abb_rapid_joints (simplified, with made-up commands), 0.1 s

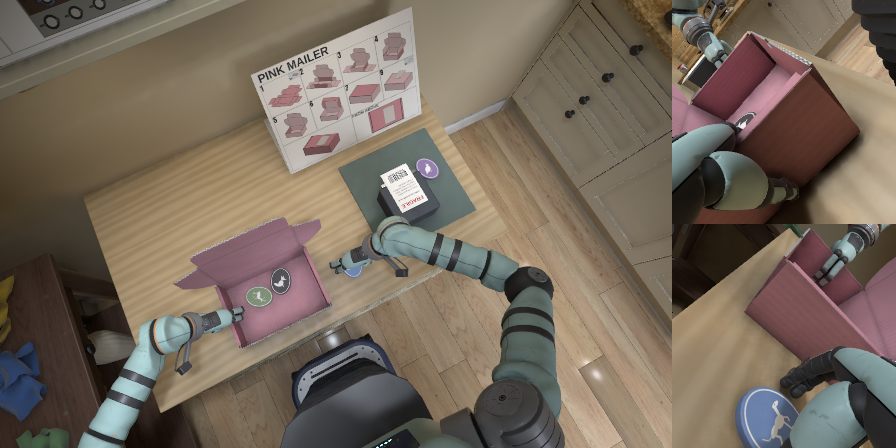R joints 30 50 -45 99 97 -65 -25, 406 -172 882, 0 0 -100, 22 98 0, 72, tips 13 -3 105, 18 82 106, 3 82 105. L joints 44 54 -62 93 -97 59 104, 418 169 887, 0 -2 -100, -2 100 -2, 5, tips 12 -46 102, 17 -63 105, 4 -65 105. Torso joints 351. Base. Camera 262 -54 1940, 24 -12 -96, -45 -89 0
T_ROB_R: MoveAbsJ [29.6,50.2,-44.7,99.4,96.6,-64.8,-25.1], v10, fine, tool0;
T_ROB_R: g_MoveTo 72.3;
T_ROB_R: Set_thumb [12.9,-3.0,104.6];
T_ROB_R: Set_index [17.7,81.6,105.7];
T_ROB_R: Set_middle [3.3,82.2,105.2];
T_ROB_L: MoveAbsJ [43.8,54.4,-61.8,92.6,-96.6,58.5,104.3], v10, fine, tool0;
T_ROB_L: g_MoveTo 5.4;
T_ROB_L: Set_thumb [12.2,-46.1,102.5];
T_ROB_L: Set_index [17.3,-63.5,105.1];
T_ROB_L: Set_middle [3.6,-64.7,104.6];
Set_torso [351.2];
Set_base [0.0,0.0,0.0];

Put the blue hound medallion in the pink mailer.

T_ROB_R: MoveAbsJ [29.7,50.2,-44.7,99.3,96.6,-64.8,-25.0], v10, fine, tool0;
T_ROB_R: g_MoveTo 67.2;
T_ROB_R: Set_thumb [13.0,0.5,104.6];
T_ROB_R: Set_index [17.7,78.6,105.7];
T_ROB_R: Set_middle [3.3,78.2,105.2];
T_ROB_L: MoveAbsJ [43.6,54.4,-61.6,92.3,-96.2,58.5,103.7], v20, fine, tool0;
T_ROB_L: g_MoveTo 0.0;
T_ROB_L: Set_thumb [13.7,-58.0,96.7];
T_ROB_L: Set_index [17.7,-58.6,104.3];
T_ROB_L: Set_middle [3.6,-63.0,104.3];
Set_base [0.1,0.1,0.0];
